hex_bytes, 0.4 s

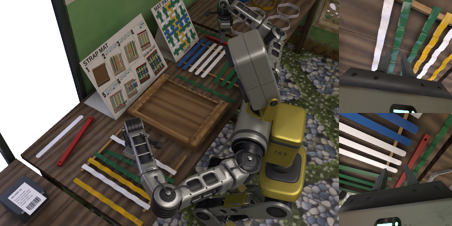R 271 1122 1488, 0 100 0, -3 0 100, 44. L -114 1157 750, 3 100 -2, -47 0 -88, 31. Base. Camera 1206, 0 76 65, 100 0 0

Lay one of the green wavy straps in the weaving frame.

754A4583E80E801BA1A3180280A87C800800800B78800800800
